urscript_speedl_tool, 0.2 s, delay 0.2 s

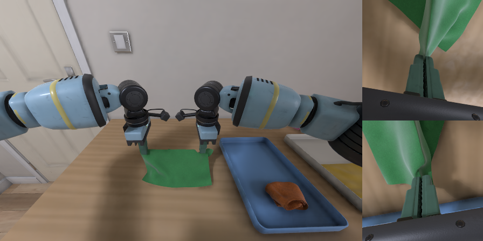R 79 328 324, 0 100 0, -2 0 100, 2. L -133 323 314, 0 100 -1, 1 -1 -100, 2. Base. Head 0 32. Camera 1180, 0 53 85, 100 0 0

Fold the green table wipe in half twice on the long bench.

speedl(in_tool([0.000, 0.000, 0.000, 0.00, 0.00, 0.00]), a=5) # right
rq_move(253) # right
speedl(in_tool([0.006, 0.000, -0.001, 0.00, 0.00, 0.00]), a=5) # left
rq_move(254) # left
set_base([0.000, 0.000, 0.00])
set_head([0.00, 0.00])
